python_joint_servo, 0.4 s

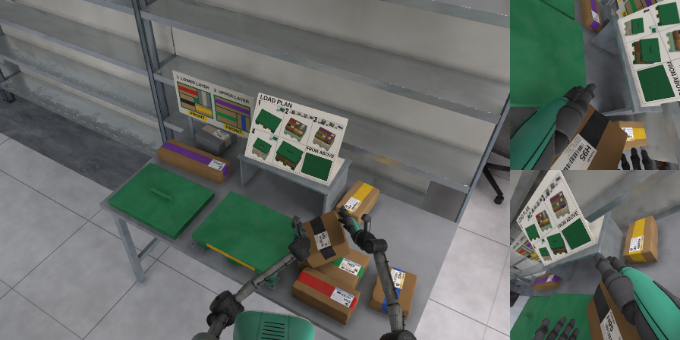R joints 95 34 -50 69 89 -50 67, 774 -87 258, 9 95 -29, 95 -17 -26, 28, tips 56 104 74, 27 143 97, 4 150 106, -20 135 107, -40 123 85. L joints 88 3 -44 81 8 -84 149, 763 -37 245, 76 -59 -28, -40 -75 52, 28, tips 56 -104 74, 27 -143 96, 4 -150 106, -17 -144 98, -40 -123 85. Torso joints 79. Base. Camera -373 -128 1643, 69 20 -70, 25 -97 -3
right.servo_j([1.664, 0.593, -0.869, 1.210, 1.559, -0.870, 1.177])
right.gripper.move(0.028)
right.move_thumb(0.056, 0.104, 0.074)
right.move_index(0.027, 0.143, 0.097)
right.move_middle(0.004, 0.150, 0.106)
right.move_ring(-0.020, 0.135, 0.107)
right.move_little(-0.040, 0.123, 0.085)
left.servo_j([1.528, 0.044, -0.766, 1.414, 0.147, -1.475, 2.607])
left.gripper.move(0.028)
left.move_thumb(0.056, -0.104, 0.074)
left.move_index(0.027, -0.143, 0.096)
left.move_middle(0.004, -0.150, 0.106)
left.move_ring(-0.017, -0.144, 0.098)
left.move_little(-0.040, -0.123, 0.085)
torso.move(0.079)
base.move(0.000, 0.000, 0.000)

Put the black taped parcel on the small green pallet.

right.servo_j([1.663, 0.591, -0.867, 1.209, 1.559, -0.870, 1.176])
right.move_thumb(0.056, 0.104, 0.075)
right.move_middle(0.004, 0.153, 0.102)
right.move_ring(-0.023, 0.134, 0.108)
left.servo_j([1.528, 0.043, -0.766, 1.415, 0.146, -1.477, 2.607])
left.move_thumb(0.056, -0.104, 0.075)
left.move_middle(0.004, -0.153, 0.102)
base.move(0.000, 0.000, 0.001)
